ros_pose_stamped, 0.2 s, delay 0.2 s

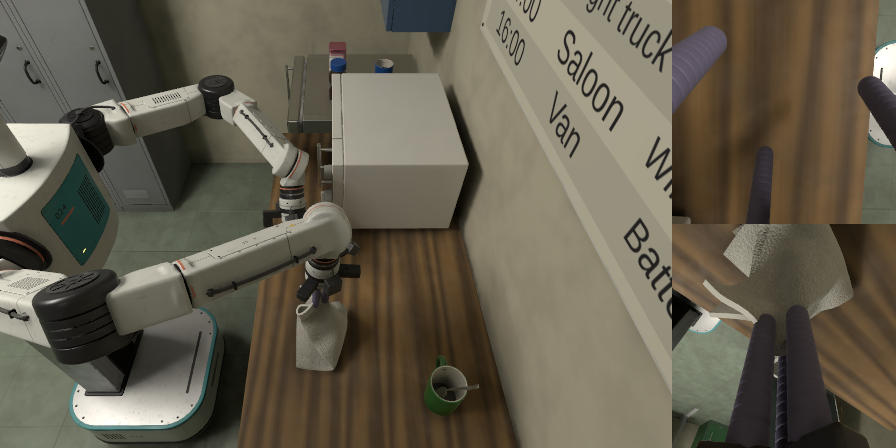R 694 -184 1023, -8 0 -100, 100 0 -8, 12. L 622 18 930, 2 -53 -85, -97 -22 12, 110. Camera 725 -676 1842, 1 66 -75, 100 -1 0
right_pose: {position: {x: 0.6935, y: -0.1838, z: 1.0235}, orientation: {x: -0.707, y: -0.706, z: 0.029, w: 0.029}}
right_gripper: {position: 0.0117}
left_pose: {position: {x: 0.6218, y: 0.0184, z: 0.9298}, orientation: {x: 0.762, y: -0.587, z: 0.174, w: 0.211}}
left_gripper: {position: 0.1103}

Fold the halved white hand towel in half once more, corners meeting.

right_pose: {position: {x: 0.6949, y: -0.1837, z: 1.0251}, orientation: {x: -0.707, y: -0.706, z: 0.029, w: 0.030}}
right_gripper: {position: 0.0069}
left_pose: {position: {x: 0.6220, y: 0.0185, z: 0.9296}, orientation: {x: 0.762, y: -0.587, z: 0.174, w: 0.211}}
